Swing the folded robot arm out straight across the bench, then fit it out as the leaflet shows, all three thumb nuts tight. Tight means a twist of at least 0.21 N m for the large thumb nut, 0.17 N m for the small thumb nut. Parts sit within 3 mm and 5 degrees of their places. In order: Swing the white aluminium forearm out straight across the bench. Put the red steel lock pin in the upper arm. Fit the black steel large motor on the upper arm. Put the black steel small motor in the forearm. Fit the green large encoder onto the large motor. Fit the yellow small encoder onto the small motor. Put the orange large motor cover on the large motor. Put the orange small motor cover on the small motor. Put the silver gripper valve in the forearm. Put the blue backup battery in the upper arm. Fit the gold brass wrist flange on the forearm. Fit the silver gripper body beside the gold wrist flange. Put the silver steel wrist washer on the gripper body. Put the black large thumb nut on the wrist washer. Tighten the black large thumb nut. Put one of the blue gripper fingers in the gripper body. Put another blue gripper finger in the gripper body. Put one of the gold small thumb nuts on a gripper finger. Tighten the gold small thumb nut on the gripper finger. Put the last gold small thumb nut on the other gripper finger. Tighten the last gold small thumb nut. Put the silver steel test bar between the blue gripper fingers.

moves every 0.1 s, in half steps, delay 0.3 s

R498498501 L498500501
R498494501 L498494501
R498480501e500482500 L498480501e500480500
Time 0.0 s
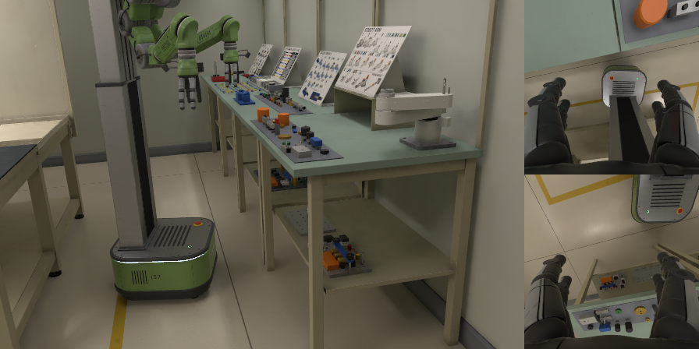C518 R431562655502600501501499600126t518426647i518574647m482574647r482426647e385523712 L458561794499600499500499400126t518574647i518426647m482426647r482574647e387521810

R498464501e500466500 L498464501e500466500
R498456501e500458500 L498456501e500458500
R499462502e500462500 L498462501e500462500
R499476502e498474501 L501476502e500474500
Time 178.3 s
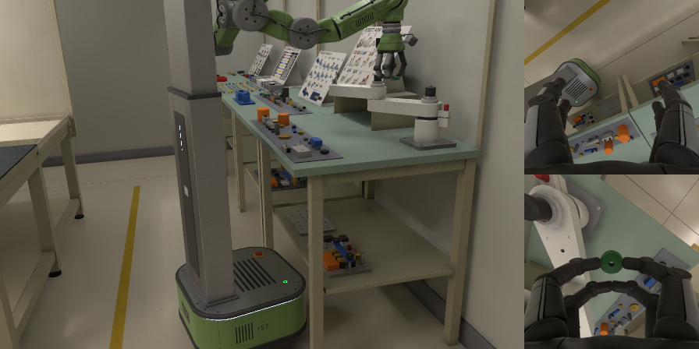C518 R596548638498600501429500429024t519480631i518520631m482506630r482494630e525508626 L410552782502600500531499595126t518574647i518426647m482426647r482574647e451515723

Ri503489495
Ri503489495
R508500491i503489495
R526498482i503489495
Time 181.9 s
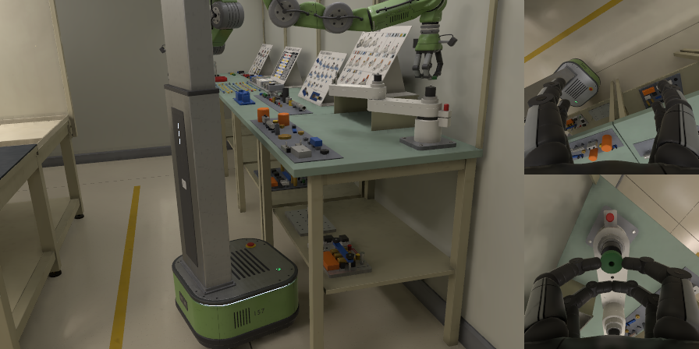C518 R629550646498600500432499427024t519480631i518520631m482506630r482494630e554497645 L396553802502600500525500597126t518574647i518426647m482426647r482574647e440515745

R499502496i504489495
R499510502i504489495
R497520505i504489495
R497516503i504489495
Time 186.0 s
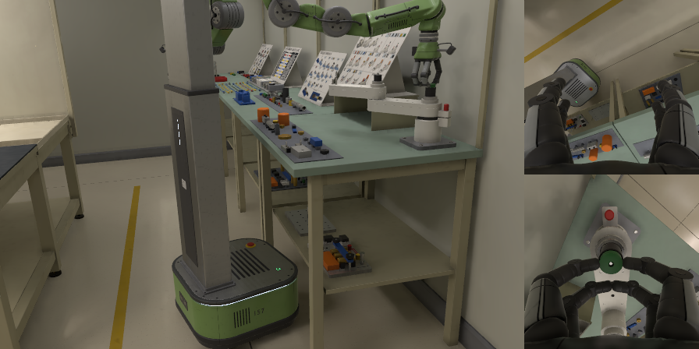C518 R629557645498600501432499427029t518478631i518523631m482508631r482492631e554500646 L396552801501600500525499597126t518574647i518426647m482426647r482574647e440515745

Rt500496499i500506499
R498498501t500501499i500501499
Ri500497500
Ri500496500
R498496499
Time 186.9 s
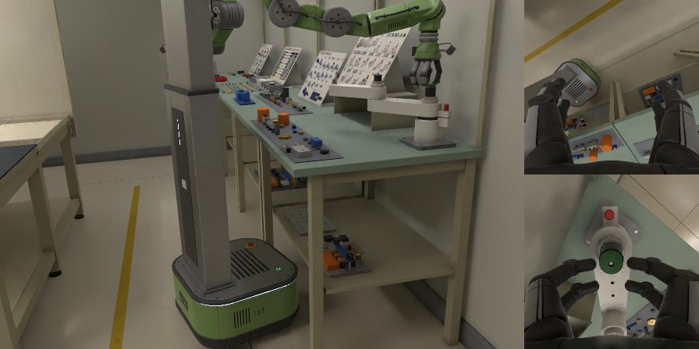C518 R629556645498600501432499427038t518473630i518527631m482526631r482474631e554500645 L396552801501600500525499597126t518574647i518426647m482426647r482574647e440515745

R498490501
R498494501
hold
hold
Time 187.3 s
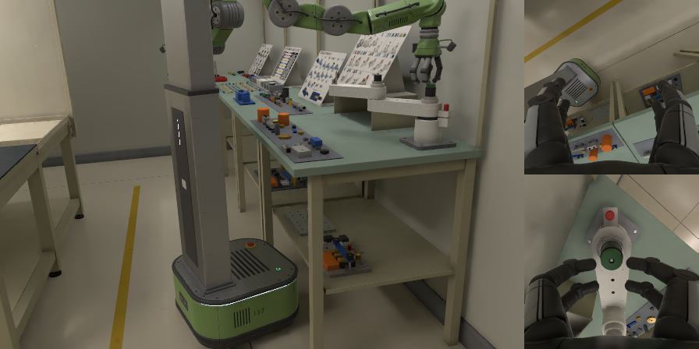C518 R629553645498600501432499427037t518473630i518527631m482526631r482474631e554499646 L396552801501600500525499597126t518574647i518426647m482426647r482574647e440515745

hold
Rt500505500i500494500m500494500r500506500
Rt500511500i500489500m500489500r500511500
Rt500511500i500489500m500489500r500511500
Ri500495500m500495500r500505500
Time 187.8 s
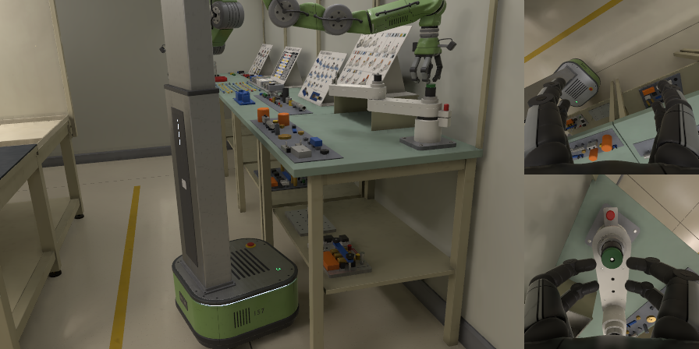C518 R629553645498600501432499427035t518474630i518526631m482526631r482474631e554499646 L396552801501600500525499597126t518574647i518426647m482426647r482574647e440515745

Rt500496500i500499499m500499499r500501499
Rt500498499i500494497m500494497r500506497
Rt500498500i500498500m500498500r500502500
Rt500504501
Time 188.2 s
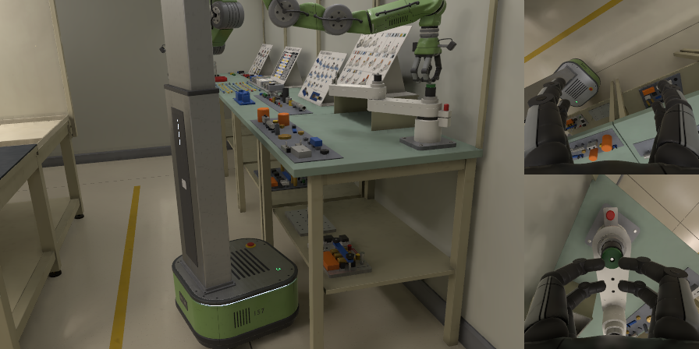C518 R629553645498600501432499427017t518484630i518517631m482517631r482484631e554499646 L396552801501600500525499597126t518574647i518426647m482426647r482574647e440515745

Rt500505498i500495498m500495498r500505498
Rt500502501i500500501m500500501r500500501
Rt500503498i500496498m500496498r500504498
Rt500500502i500503502m500503502r500497502
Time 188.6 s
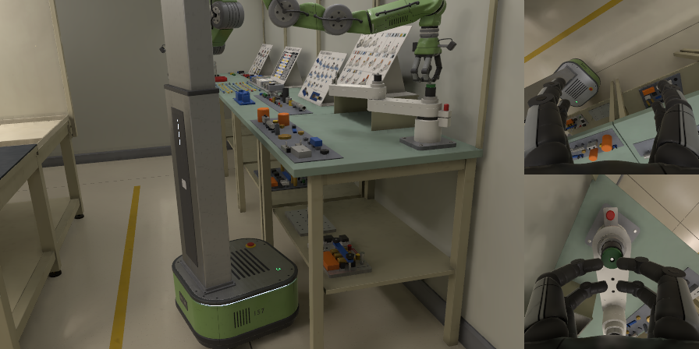C518 R629553645498600501432499427013t518484630i518514630m482514630r482487630e554499646 L396552801501600500525499597126t518574647i518426647m482426647r482574647e440515745

R498500499t500500501i500502501
R498502499
R498504499
R498504501
R500506500
R500506500
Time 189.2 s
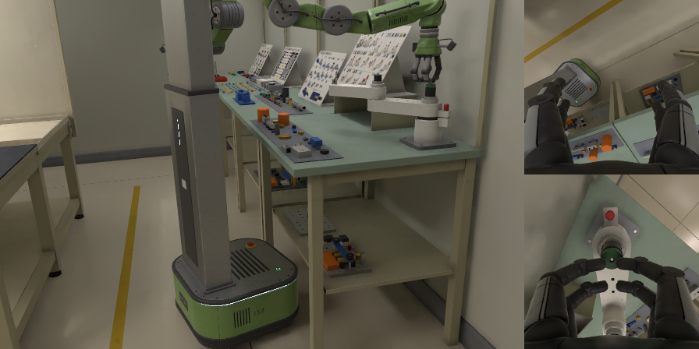C518 R629554645498600501432499427012t518485631i518514630m482514631r482486631e554499646 L396552801501600500525499597126t518574647i518426647m482426647r482574647e440515745

R498506499
R498508499
Rt501500501
hold
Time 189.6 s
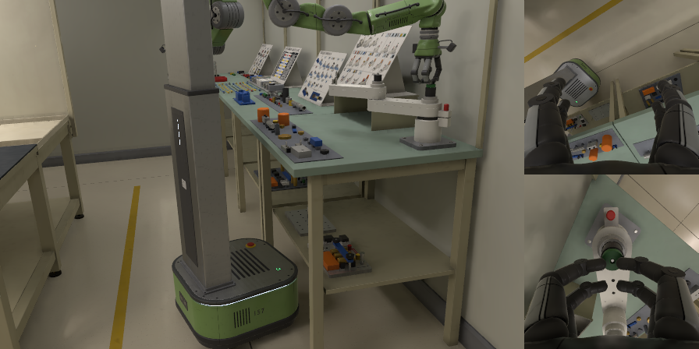C518 R629554646498600501432499427012t518486630i518514630m482514631r482486631e554499646 L396552801502600500525499597126t518574647i518426647m482426647r482574647e440515745

Rt501499501
hold
Ri500500501
R498502499
R498490499i500501502
R498480499
R498472499t499500500
R496476499i500500499
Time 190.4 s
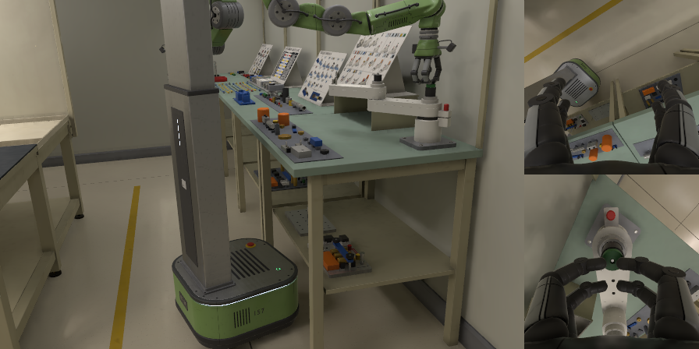C518 R629554646498600501432499427012t519486630i518514630m482514631r482486631e554499646 L396552801501600500525499597126t518574647i518426647m482426647r482574647e440515745

Ri500499499
R498496499
hold
hold
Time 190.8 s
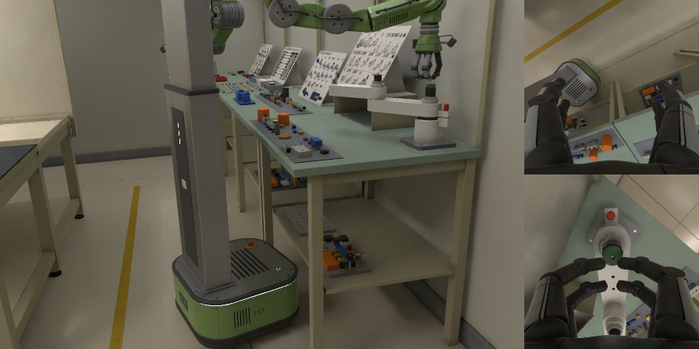C518 R629550646498600501432499427013t518486631i518515631m482514631r482486631e554497646 L396552801501600500525499597126t518574647i518426647m482426647r482574647e440515745

hold
hold
Rt500493506i500507506m500507506r500493506
Rt500477515i500525516m500525516r500475516
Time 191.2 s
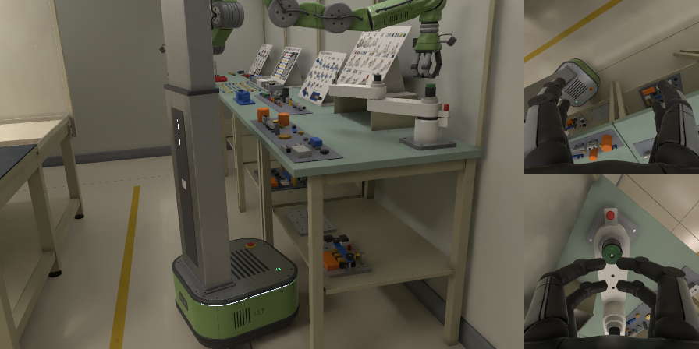C518 R629550646498600501432499427013t518486631i518514631m482514631r482486631e554497646 L396552801501600500525499597126t518574647i518426647m482426647r482574647e440515745

Rt500458517i500541517m500541517r500459517
Rt500452510i500548510m500548510r500452510
Rt500463502
Rt500479498i500523498m500523498r500477498
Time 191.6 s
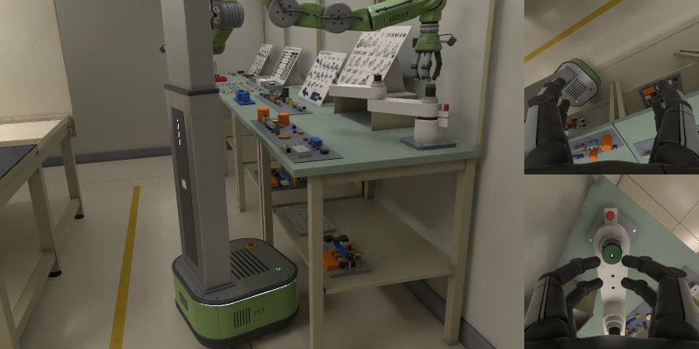C518 R629550646498600501432499427055t518464645i518535646m482535646r482465646e554497646 L396552801501600500525499597126t518574647i518426647m482426647r482574647e440515745

hold
hold
R485490513t501505499i500498499m500498499r500502499
R468482528t501511500i500491500m500491500r500509500
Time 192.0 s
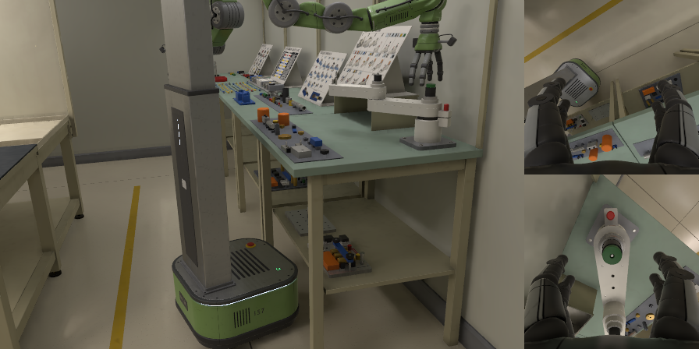C518 R629550646498600501432499427126t518426647i518573647m482573647r482427647e554497646 L396552801501600500525499597126t518574647i518426647m482426647r482574647e440515745

R449476546500498500500t500513500i500489500m500488500r500511500
R432472561t500511500i500489500m500489500r500511500
R419470573501496502500i500489499m500490499r500510499
R413472581501496502500t500505499i500490499m500490499r500510499
